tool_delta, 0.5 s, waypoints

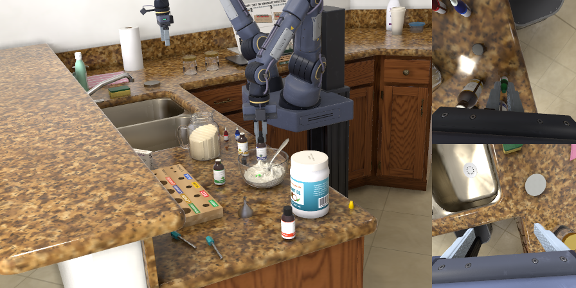R -271 492 2600, 0 100 0, -24 0 97, 110. L 102 683 1756, 0 100 -2, 100 0 -1, 12. Base. Camera 732, -3 37 93, 100 7 0

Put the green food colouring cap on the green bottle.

R500500500 L500500499500500500517 B500500500
